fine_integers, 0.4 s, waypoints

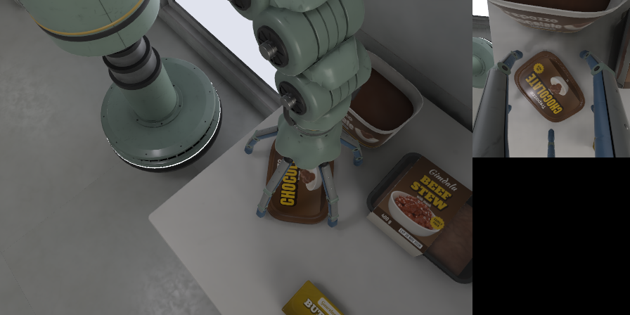R 149 -630 29, 0 0 -100, -64 -77 0, 182, tips 0 -100 191, 96 -31 192, 59 81 192, -59 81 192, -95 -31 192. Camera -14 -788 635, 12 37 -92, 85 -51 -9
14859,-63002,2867,-29522,10679,48,18230,0,-10048,19139,9565,-3108,19185,5908,8131,19187,-5896,8115,19182,-9535,-3098,19163

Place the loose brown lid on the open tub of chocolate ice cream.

14844,-63066,1099,-29614,10673,-34,18230,0,-10069,19145,9472,-3073,19189,5855,8088,19192,-5850,8082,19193,-9446,-3064,19167
